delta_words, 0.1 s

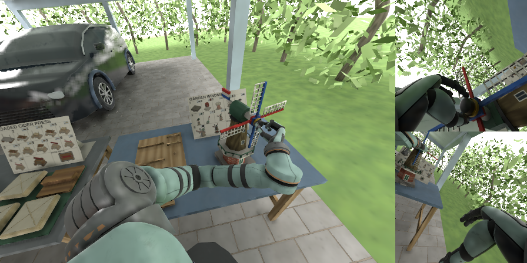R 500 426 -224, -8 91 40, 41 -34 85, 75, tips 13 -4 105, 18 83 105, 4 83 105. L 207 313 386, -40 1 92, -89 26 -38, 11, tips 2 -22 104, 23 -55 105, 6 -37 58. Base. Head 48 36. Camera 667, -6 65 76, 100 9 0

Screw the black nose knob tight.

R right 0 open 1t500500500i500499500m500500500 L right 0 open 5t507504500i494496500m500500500 B500500500 E499500
